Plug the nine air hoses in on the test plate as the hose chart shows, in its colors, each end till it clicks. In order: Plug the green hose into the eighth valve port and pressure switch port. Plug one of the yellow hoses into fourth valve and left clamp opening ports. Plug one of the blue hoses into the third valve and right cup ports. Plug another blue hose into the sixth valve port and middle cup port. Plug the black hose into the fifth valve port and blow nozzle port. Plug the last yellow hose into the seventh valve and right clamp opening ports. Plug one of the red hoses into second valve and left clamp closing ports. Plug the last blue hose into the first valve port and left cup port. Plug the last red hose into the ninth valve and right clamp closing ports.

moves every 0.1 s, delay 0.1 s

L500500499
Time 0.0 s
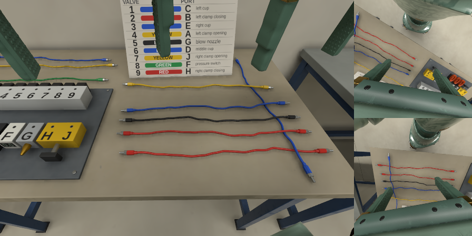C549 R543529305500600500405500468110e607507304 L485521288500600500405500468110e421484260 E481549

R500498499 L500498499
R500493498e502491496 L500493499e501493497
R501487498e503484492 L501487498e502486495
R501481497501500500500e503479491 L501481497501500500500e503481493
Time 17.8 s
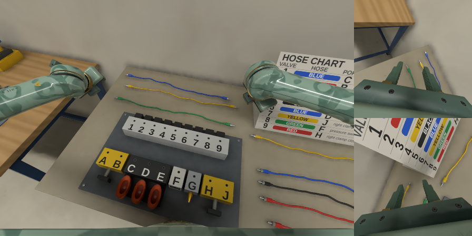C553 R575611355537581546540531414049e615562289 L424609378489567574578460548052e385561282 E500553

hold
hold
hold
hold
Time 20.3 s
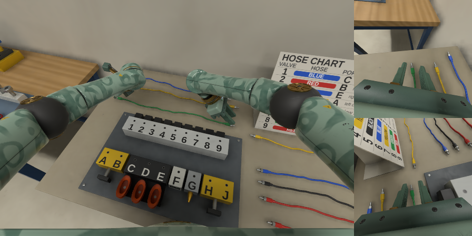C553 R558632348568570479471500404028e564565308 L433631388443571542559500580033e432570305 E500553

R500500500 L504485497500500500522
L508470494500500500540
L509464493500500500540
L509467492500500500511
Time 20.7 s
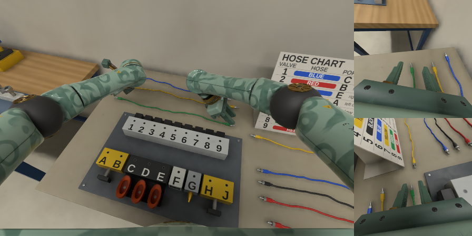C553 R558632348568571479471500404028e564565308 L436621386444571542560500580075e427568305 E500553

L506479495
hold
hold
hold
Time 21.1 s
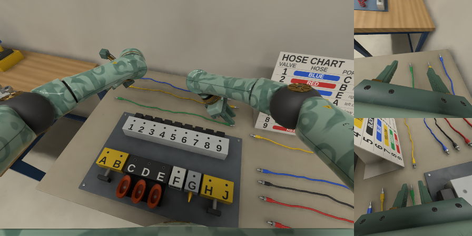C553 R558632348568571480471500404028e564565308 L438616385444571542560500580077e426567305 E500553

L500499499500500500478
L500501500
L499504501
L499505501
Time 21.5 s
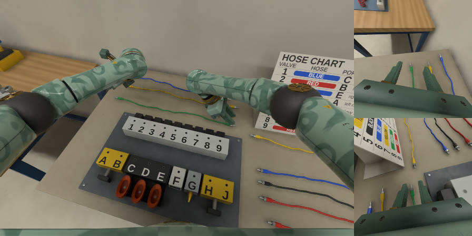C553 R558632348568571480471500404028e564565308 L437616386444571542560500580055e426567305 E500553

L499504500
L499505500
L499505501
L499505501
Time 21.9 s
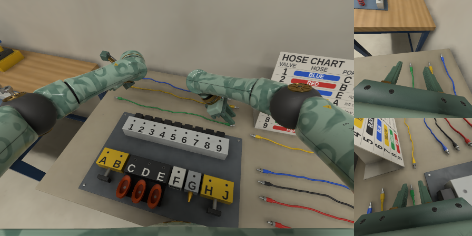C553 R558632348568571480471500404028e564565308 L437619386444571542560500580055e427568305 E500553

L499505501
L499505500
L499504500
L499505501
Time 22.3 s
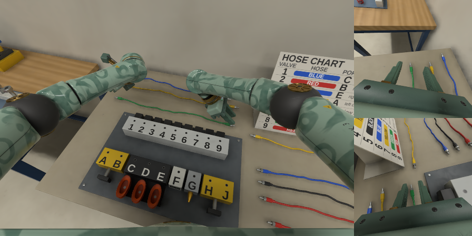C553 R558632348568571480471500404028e564565308 L436621387444571542560500580055e428568305 E500553

L499505501
L499505501
L499505501
L499504500
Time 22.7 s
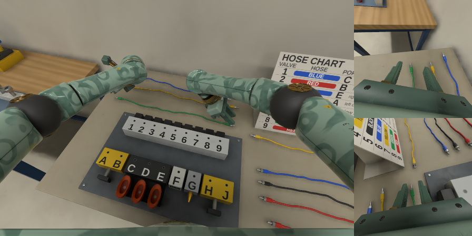C553 R558632348568571480471500404028e564565308 L436623387444571542560500580055e429569305 E500553

L499504500500500500478
L499505501
L499505501
L499504501
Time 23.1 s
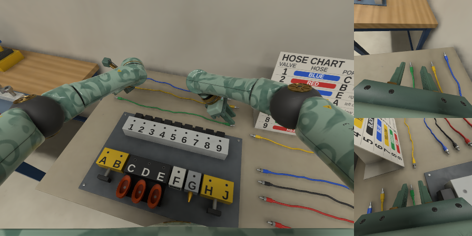C553 R558632348568571480471500404028e564565308 L435626388443571542560500580033e430570305 E500553

L499504501
L499505501
L499505501
L499505501
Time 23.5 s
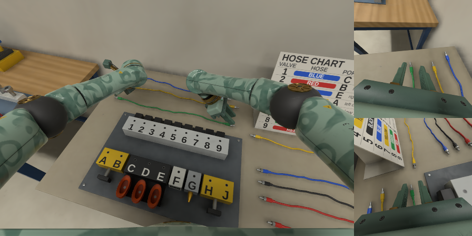C553 R558632348568571480471500404028e564565308 L435628388443571542559500580033e432570305 E500553

L499505501
L499505501
L499505501
L499504501
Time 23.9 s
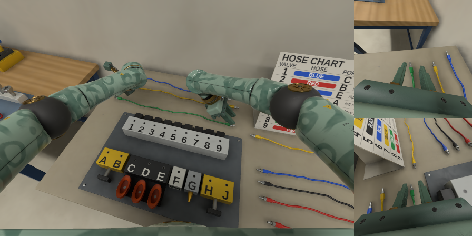C553 R558632348568571480471500404028e564565308 L434631389443571542559500580033e434571305 E500553

L499504501
L499505501
L499505501
L500505501
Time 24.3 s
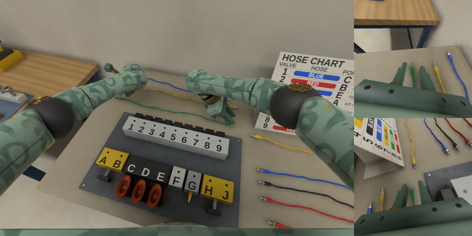C553 R558632348568571480471500404028e564565308 L434633390443571542560500580033e436571305 E500553

L499505501
R500501499 L499504500
R499503499 L500503500
R499505499 L500502500
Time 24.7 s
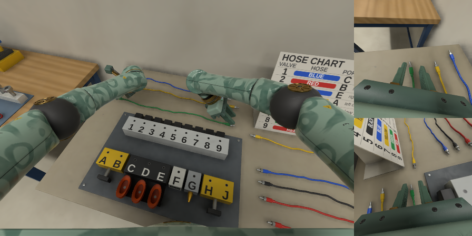C553 R558633348568571480471500404028e564565308 L434635390443571542560500580033e438571305 E500553

R499506500 L500502499
R499505500 L500502499
R499505499
R499505499 L500501500
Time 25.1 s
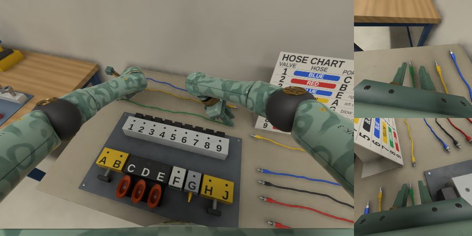C553 R558635348568570479471500404028e562567307 L434636390443571542560500580033e439572305 E500553

R499505499 L500502499
R499505500 L500502499
R499506500 L500502500
R500505499 L501503500
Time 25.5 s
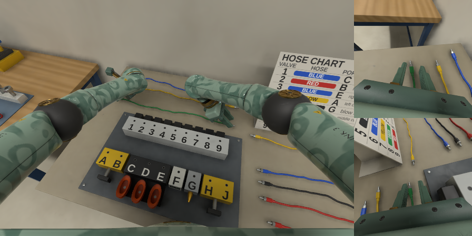C553 R557637348568571479471500404028e559569306 L434637390443571542560500580033e440572305 E500553

R500505499 L501504499
R500505500 L500505499
R500505500 L499505500
R500505499 L500504500
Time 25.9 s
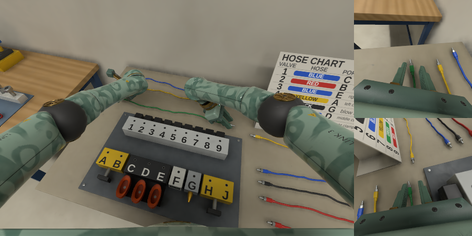C553 R557640348568571479471500404028e558570306 L433639390443571542559500580033e442573304 E500553

R500504499 L500503499
R500503500 L500503499
R500503500 L500503500
R500504500 L500504500
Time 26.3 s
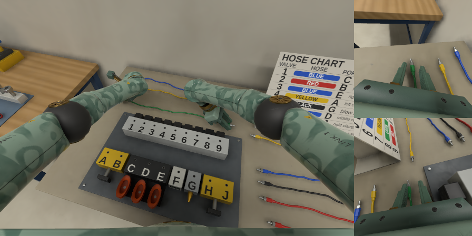C553 R558642348568571479471500404028e556571305 L434641390443571542560500580033e445573304 E500553

R500505499 L500504500
R500499499 L500498500
R500499499
hold
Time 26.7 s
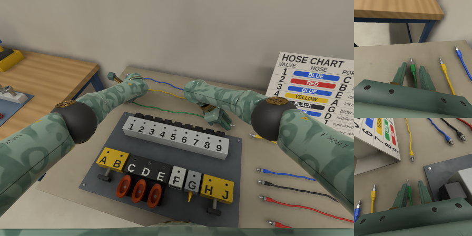C553 R557642348568570480471500404028e556571305 L434641390444571542560500580033e445573304 E500553

hold
hold
hold
hold
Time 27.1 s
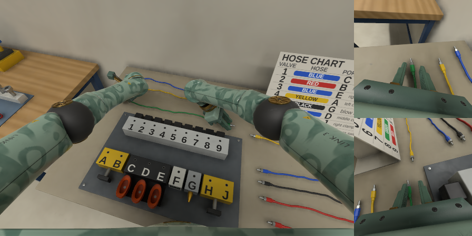C553 R557642348568571480471500404028e556571305 L434641390443571542560500580033e445573304 E500553

R499500500499500501500 L500499499
R499500501499500501472 L500498499501500501467
hold
R500501500 L500500499500500500500
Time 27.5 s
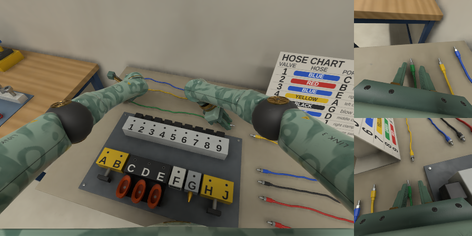C553 R557642349567571479471499404010e555571305 L434641390443570543560500580004e445573304 E500553

hold
hold
L500499500
hold
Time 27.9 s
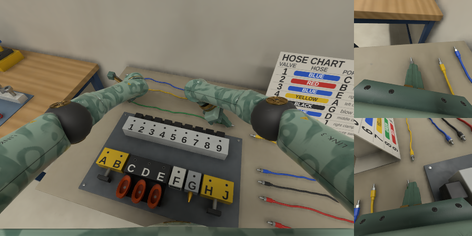C553 R557642349567571479471499404000e555571305 L434641390443571542560500580000e444573304 E500553

hold
hold
R500499499500500500530 L500499499500500500530
hold
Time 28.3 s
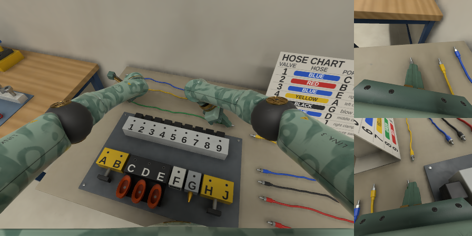C553 R557642348567571479471499404000e555571305 L434641390443571542560500580000e444573304 E500553

hold
hold
R500497500 L500496500
R500490500 L500489500
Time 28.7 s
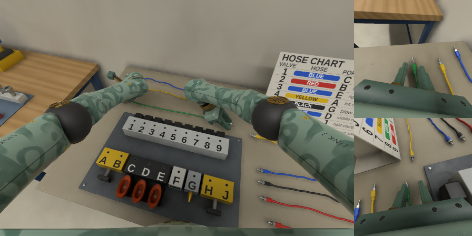C553 R557641348567571479471499404030e556571305 L434640390443571542560500580030e443573304 E500553

R500481500 L500481500
R500475499 L500475499
R501479499 L499478499
R501489500 L499489499
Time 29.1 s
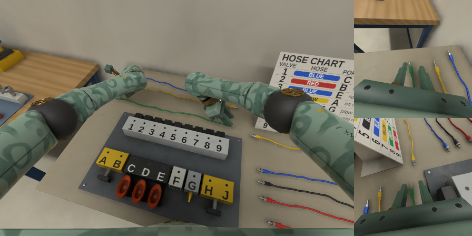C553 R557632349567571479471499404030e563566308 L433631390443571542560500580030e435571305 E500553

hold
hold
hold
R495485500500500500523 L505484496500500500523
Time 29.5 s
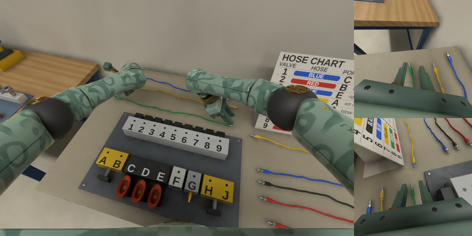C553 R557632348567571479471499404030e563566308 L434630390443571542560500580035e434571305 E500553

R490470502500500500540 L509469493500500500540
R488464503500500500540e497471509 L509464491500500500526
R489467503500500500514e495470508 L508467492
R494479502 L505479496
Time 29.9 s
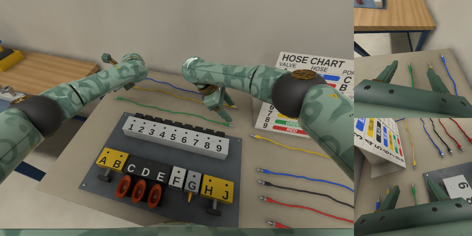C553 R553619350567571480471499404077e562555311 L437618387443571543560500580077e428569305 E500553

R498493500
L501499499
hold
hold
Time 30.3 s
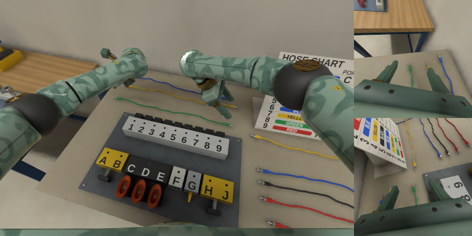C553 R552617350567571479471499404077e562554311 L438616386443571542560500580077e428568305 E500553

hold
hold
R505518501500495500477 L496519504500504500480
R509536503500491499460 L491537509500509500460
R510543503501489499465 L489545511500511500468
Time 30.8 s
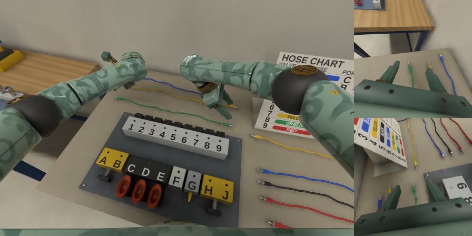C553 R554625351569571483477499403038e562560310 L436624389446571545564500576038e428570304 E500553

R508540503501489500500 L490542510500511499500
R505529501501493500500 L494531505501507499500
R502518500 L498518501501503500500
R500513500 L500513500
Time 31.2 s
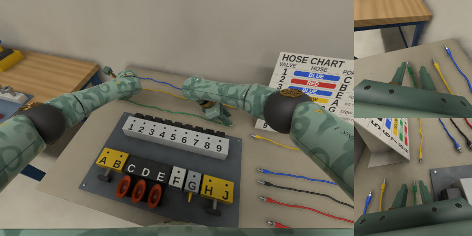C553 R557639352571570491487500401031e561568306 L433638391451571551572500569036e430574303 E500553

R500512500 L500512500
R501509500 L499508500
R500505499 L500504499
hold
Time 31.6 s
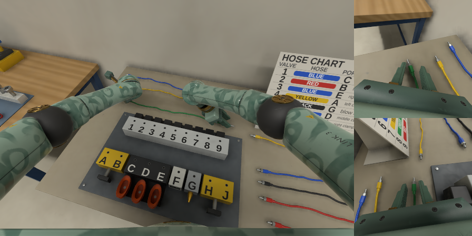C553 R557642352571570491487500401031e558571305 L433642391451571551572500569036e433575302 E500553

hold
hold
R500499500500500500470 L500500500500500500464
hold
hold
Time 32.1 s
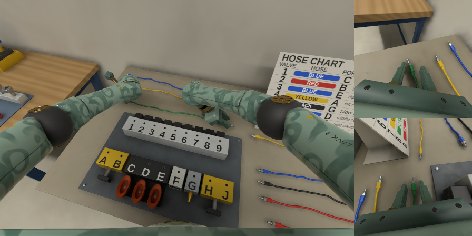C553 R557642352571570491488500401010e558571305 L433642391451571551572500569018e433575302 E500553

hold
hold
hold
hold
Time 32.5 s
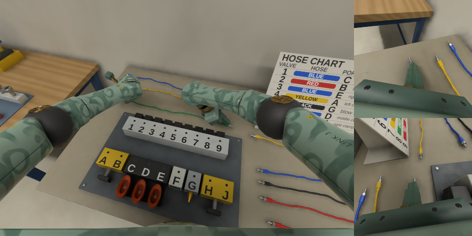C553 R557642352571570491488500401000e558571305 L433642391451571551572500569000e433575302 E500553

R500500500500500500530 L500499500500500500530
hold
L500500499
hold
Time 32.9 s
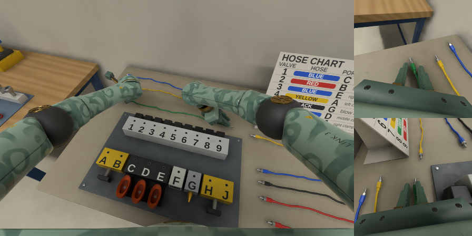C553 R557642352571570491488500401030e558571305 L433642392451571551572500569030e433575302 E500553

R500495499 L500495499
R500489499 L500488500
R500482500 L500481500
R500476500 L500475500e484489503
